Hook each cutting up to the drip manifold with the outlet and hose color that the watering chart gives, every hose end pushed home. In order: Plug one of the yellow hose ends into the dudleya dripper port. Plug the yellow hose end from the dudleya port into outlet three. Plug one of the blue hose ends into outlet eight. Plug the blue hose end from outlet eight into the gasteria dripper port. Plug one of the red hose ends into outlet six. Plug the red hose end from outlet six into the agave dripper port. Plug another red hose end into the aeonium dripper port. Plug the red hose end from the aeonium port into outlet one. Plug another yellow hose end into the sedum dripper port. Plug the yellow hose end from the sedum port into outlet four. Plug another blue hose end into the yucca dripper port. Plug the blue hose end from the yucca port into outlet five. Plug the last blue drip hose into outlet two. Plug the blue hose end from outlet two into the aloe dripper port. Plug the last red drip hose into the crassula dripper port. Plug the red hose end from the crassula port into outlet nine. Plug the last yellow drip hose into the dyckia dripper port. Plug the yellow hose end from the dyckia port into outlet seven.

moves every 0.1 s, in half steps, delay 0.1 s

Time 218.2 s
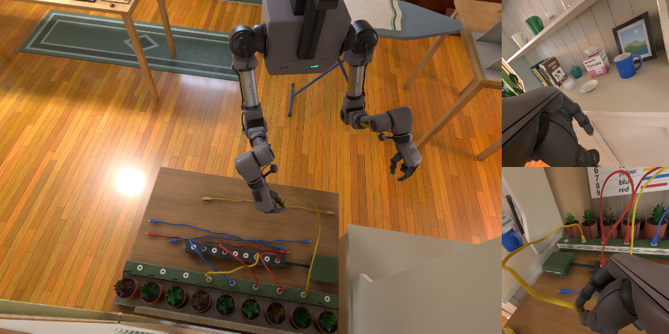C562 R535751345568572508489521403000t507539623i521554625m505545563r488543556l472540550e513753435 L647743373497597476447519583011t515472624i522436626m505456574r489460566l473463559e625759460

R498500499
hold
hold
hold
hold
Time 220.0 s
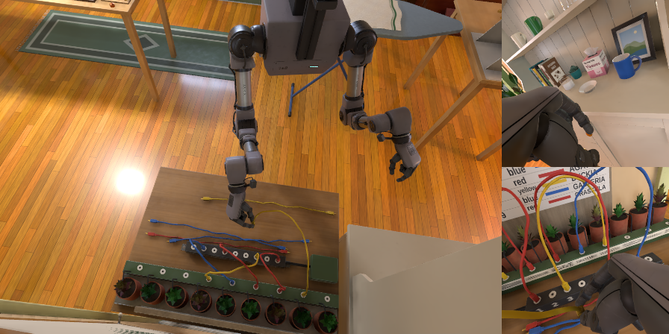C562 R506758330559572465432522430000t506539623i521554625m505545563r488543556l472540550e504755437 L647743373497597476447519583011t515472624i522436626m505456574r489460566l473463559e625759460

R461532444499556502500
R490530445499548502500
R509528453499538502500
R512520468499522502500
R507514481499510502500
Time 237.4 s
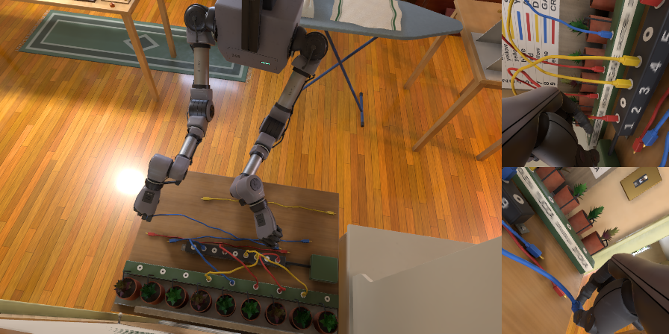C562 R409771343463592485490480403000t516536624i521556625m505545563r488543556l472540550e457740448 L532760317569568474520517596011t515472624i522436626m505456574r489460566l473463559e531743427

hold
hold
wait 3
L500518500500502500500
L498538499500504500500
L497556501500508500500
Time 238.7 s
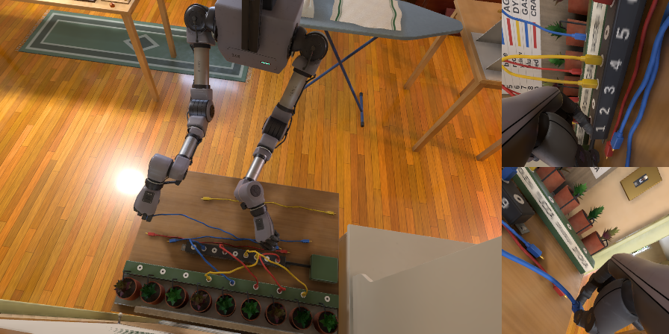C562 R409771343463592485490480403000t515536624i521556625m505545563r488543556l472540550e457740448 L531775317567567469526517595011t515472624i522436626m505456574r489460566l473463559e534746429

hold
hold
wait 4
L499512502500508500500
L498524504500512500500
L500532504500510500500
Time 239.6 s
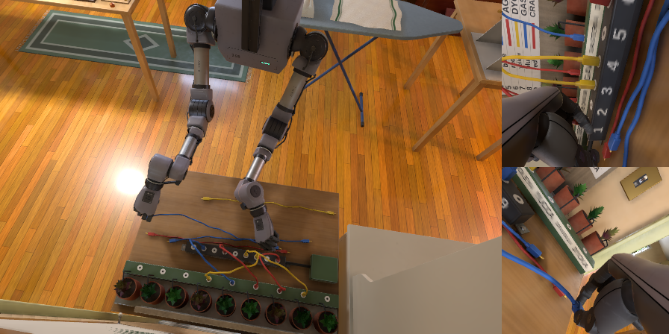C562 R409771343463592485490480403000t515536624i521556625m505545563r488543556l472540550e457740448 L531777317566567467529517594011t515472624i522436626m505456574r489460566l473463559e535748431

L499528502
L501518503
L502510505
hold
L500504500
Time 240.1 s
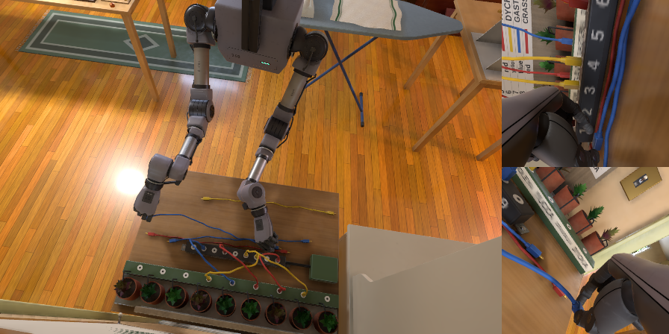C562 R409771343463592485490480403000t515536624i521556625m505545563r488543556l472540550e457740448 L531782317565567465532517593011t515472624i522436626m505456574r489460566l473463559e536749432

L501504498
L500508500
hold
hold
hold
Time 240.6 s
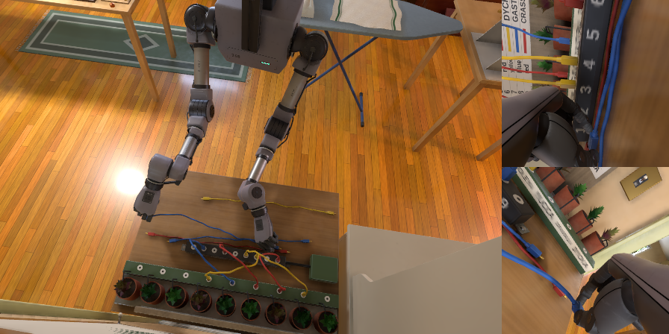C562 R409771343463592485490480403000t515536624i521556625m505545563r488543556l472540550e457740448 L531783318565567465532517593011t515472624i522435626m505456574r489460566l473463559e536749432

L500502500
hold
hold
L500504500t501497500i500504500
L503506499t500496500i499505500
Li499506500
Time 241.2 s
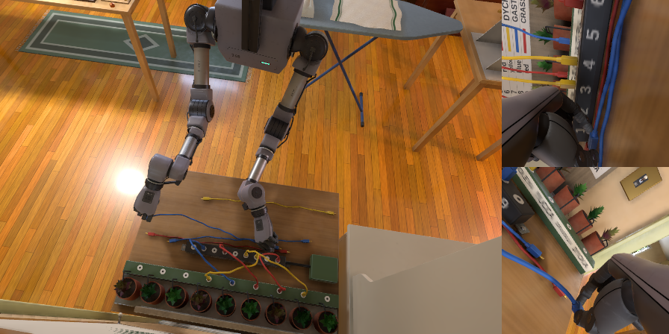C562 R409771343463592485490480403000t515536624i521556625m505545563r488543556l472540550e457740448 L531784317565567465532518593009t515471624i522437626m505456574r489460566l473463559e536749431

Lt500496500i499506499
Lt500496500i499507499
Li500502499
L503502504t500496500
L504500505t500496500
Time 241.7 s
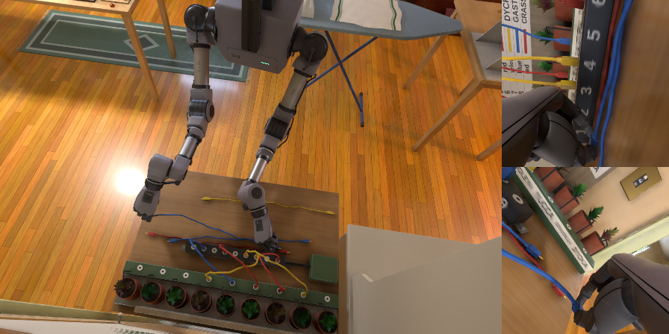C562 R409771343463592485490480403000t515536624i521556625m505545563r488543556l472540550e457741448 L530784317565567464532518593002t515465624i522440626m505456574r489460566l473463559e536749431

Lt500496500
Lt501496498i500506498
Lt502488496i499515495m500500498r500500498l500499498
L500500500t503480492i498523491m500500497r500500497l500500497
Lt503479491i498523490m500500497
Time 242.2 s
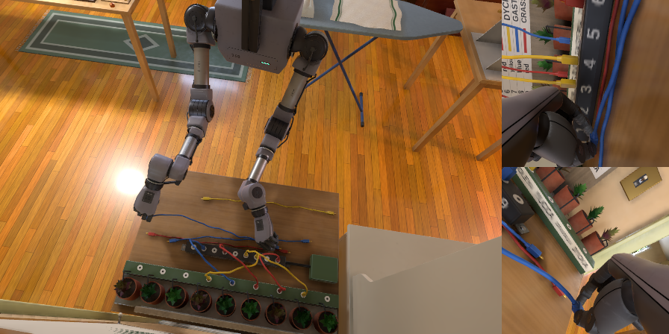C562 R409771343463592485490480403000t515536624i521556625m505545563r488543556l472540550e457741448 L531783318565567465532517593000t514462624i521441625m505456573r489460565l473462558e536749432

Lm500500497r500500497l500500498
Lm500500497r500500497l500500498
Lm500500497l500500498
Lt506480492m500500497r500500497l500500498
hold
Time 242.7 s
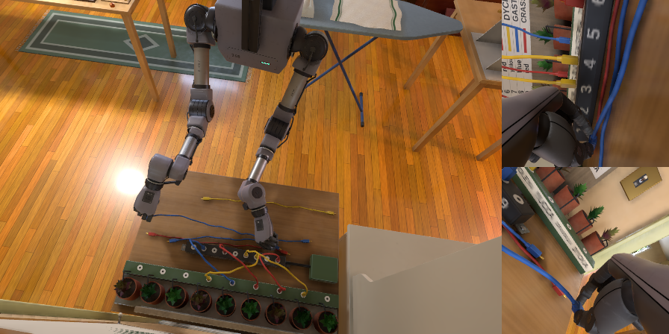C562 R409771343463592485490480403000t515536624i521556625m505545563r488543556l472540550e457741448 L531783318565567465532517593000t511461623i521442625m505456568r489460560l473462555e536749432

Lm500500497r500499497l500499498
hold
hold
Lm500499498r500499499l500499498
R500494500 L501496498
R500476504499502497500 L500478496
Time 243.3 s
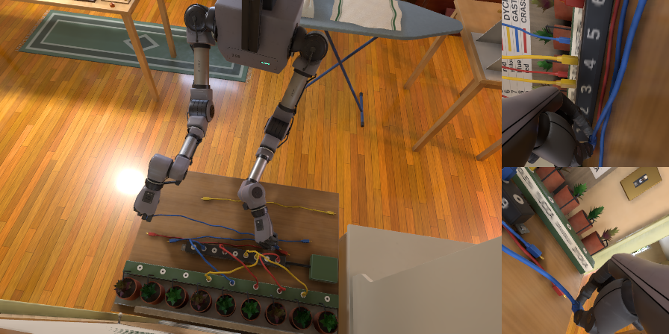C562 R409771343463592485490480403000t515536624i521556625m505545563r488543556l472540550e457740448 L531783318565567465532517593000t511461623i521442625m505456564r488459557l473461552e536749432

R498458508497508494500 L498458495503502504500
R495458518491516486500 L487452500511502514500
R492470528489524478500 L475458509519502524500
R491482536488528476500 L460464520526504532500
R490484537487530473500 L452466527528504537500
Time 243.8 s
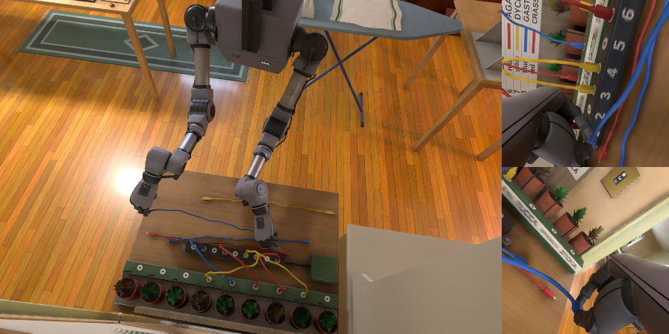C562 R408763347472595483474476407000t515536624i521556625m505545563r488543556l472540550e458743450 L527774318555578471532512594000t510460623i521443625m505455563r488458556l472461551e532746431

R490484545483536468500 L439462536533506544500
R488482553479544462500 L429460546540506550500
R487482561477550457500 L424460551543506552500
R486480567477554452500 L423460553542508553500
R483480572476556451500 L420460558543508556500
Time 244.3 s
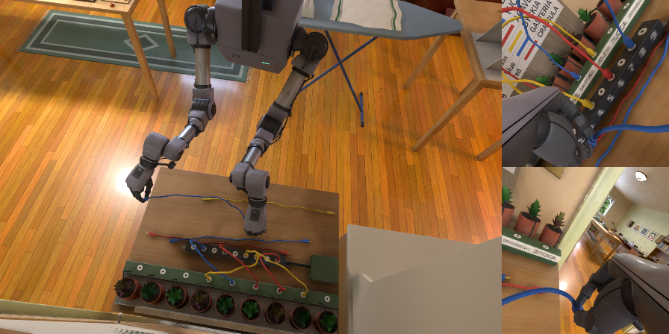C562 R406758361497596471433476429000t515536624i521556625m505545563r488543556l472540550e458750460 L508765331515599498536496593000t510460623i521443625m505455563r488458556l472461551e527741427

R485480573474556450500 L421466561546506555500
R487480572474556450500 L422468563544506554500
R488480570476554451500 L423468561542506553500
R490484562477548457500 L430472556539506547500
R491486556482544461500 L438476551535504541500
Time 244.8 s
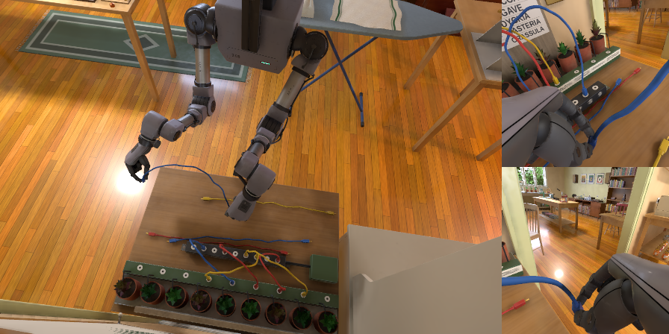C562 R403753377515584448404499471000t515536624i521556625m505545563r488543556l472540550e456755469 L487756346473591531547484587000t510460623i521443625m505455563r488458556l472461551e528740425

R495490540486532470500 L452482540528502533500
R495492527490522479500 L465488529519500524500
R497496514 L483496516511500513500
L495500504
hold
